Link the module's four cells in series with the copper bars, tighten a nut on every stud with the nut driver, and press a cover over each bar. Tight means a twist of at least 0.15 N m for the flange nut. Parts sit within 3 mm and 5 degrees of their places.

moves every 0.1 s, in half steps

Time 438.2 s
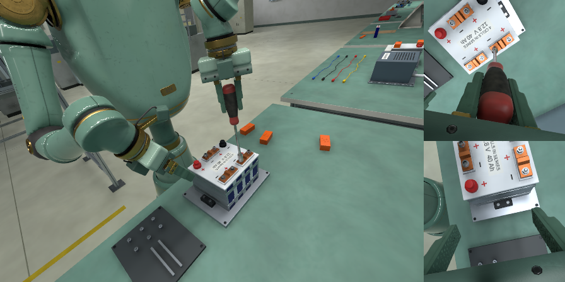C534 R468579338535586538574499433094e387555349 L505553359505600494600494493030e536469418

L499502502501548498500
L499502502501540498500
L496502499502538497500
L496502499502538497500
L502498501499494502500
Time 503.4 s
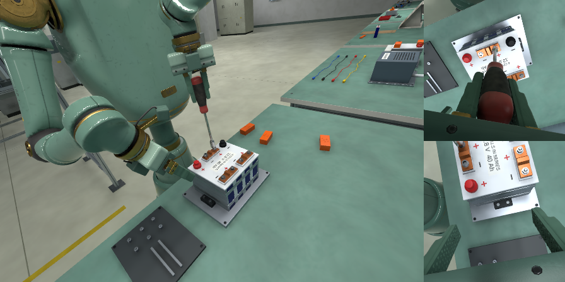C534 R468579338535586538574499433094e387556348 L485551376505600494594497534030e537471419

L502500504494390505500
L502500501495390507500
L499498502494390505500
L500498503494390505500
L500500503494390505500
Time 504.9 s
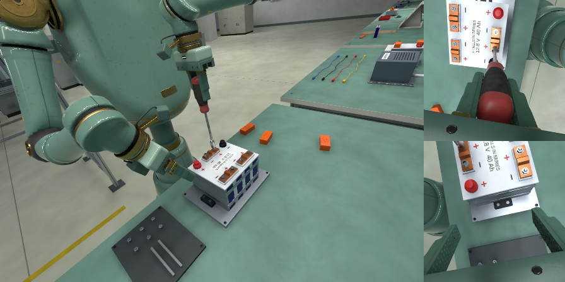C534 R468579338535586538574499433094e387556348 L486551378506600494435509576030e541490423

hold
L502500501
hold
L502502501
hold
L500502500
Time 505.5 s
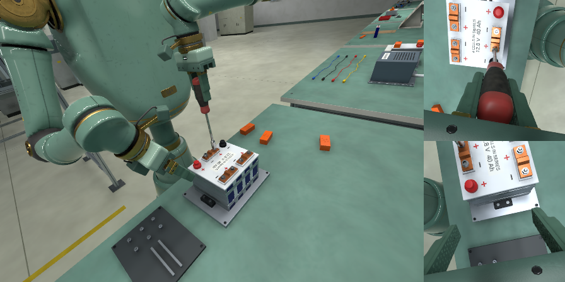C534 R468579338535586538574499433094e387556348 L486552378506600494435509576030e541490424

L501502498
hold
L504500498500510500500
L502500497501520498500
L502502497501532498500
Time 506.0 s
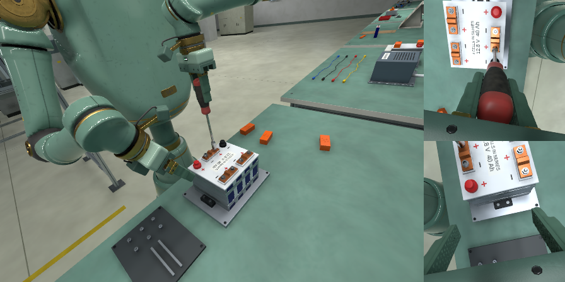C534 R468579338535586538574499433094e387556348 L487552377506600495443507582030e541490424

L500502497501544496500
L501500498501556496500
L501500498501566496500
L500500500502586494500
L500500497505602493500
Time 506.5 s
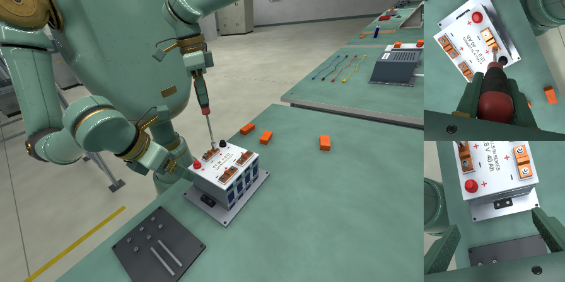C534 R468579338535586538574499433094e387556348 L487552377505600494502506600030e541484423

L497502498506612492500
L497500498506614492500
L496502499506614492500
L499500502505614493500
L499500502505614493500
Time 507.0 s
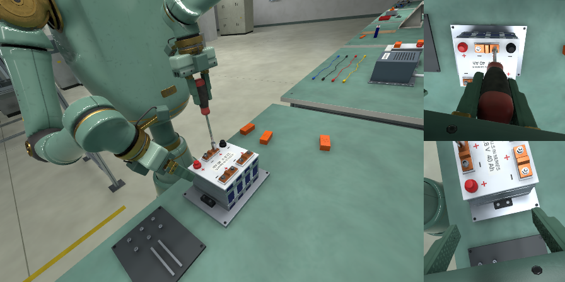C534 R468579338535586538574499433094e387556348 L486553377505600494587499550030e538475420

L496502499506614492500
L494500498507616490500
L496500502506614492500
L500500500506614495500
L500500500506614495500
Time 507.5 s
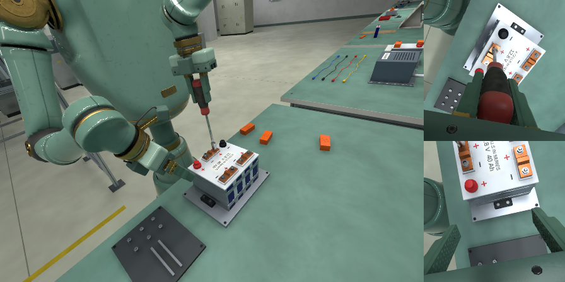C534 R468579338535586538574499433094e387556348 L485553377504600495587494451030e535467418

L496502502506614492500
L496500502506616492500
L498500503506614492500
L500500503506614495500
L503500502506616495500
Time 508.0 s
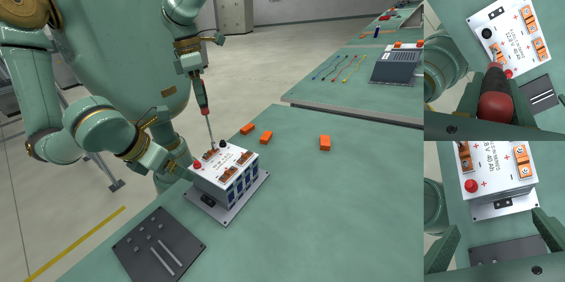C534 R468579338535586538574499433094e387556348 L485553378505600495502495400030e531460416

L502500501507616493500
L500500503506614492500
L500500503506614492500
L502502504505614493500
L503500502505612493500
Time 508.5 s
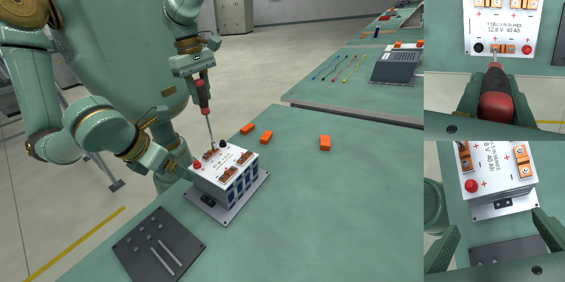C534 R468579338535586538574499433094e387556348 L485553378506600495415502447030e528454416

L502500501505596493500
L502500501503576495500
L500500500502544497500
hold
hold
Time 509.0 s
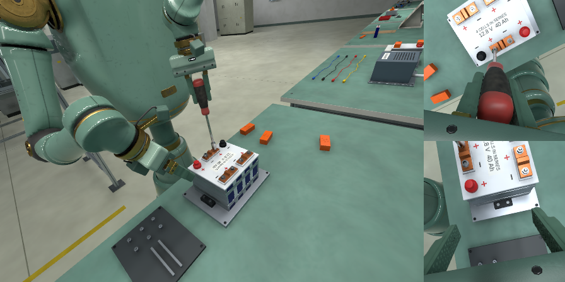C534 R468579338535586538574499433094e387556348 L486553378506600495401506490030e526452415

hold
L498496499500492500500
L500492500499486502500
L500490500499488502500
L498490503497490500500
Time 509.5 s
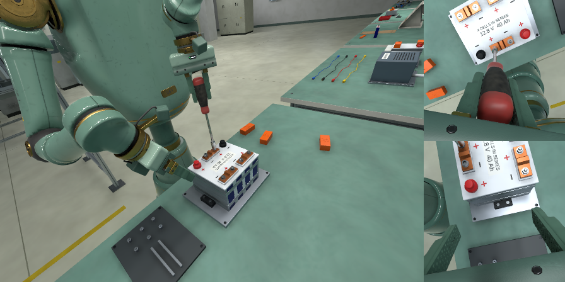C534 R468579338535586538574499433094e387556348 L486552378506600495402505483030e526451416

L497494500497472500500
L498498499498448503500
L497500498497420505500
L494500501494400505500
L496500499494392505500
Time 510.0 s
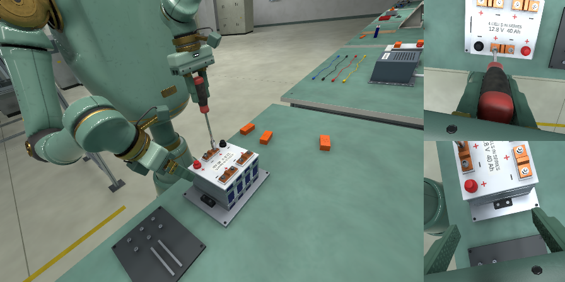C534 R468579338535586538574499433094e387556348 L485551378506600495431501428030e527453416

L500498500493392507500
L498498499493390507500
L500498500493390507500
L497498498494390505500
L500498497494390505500
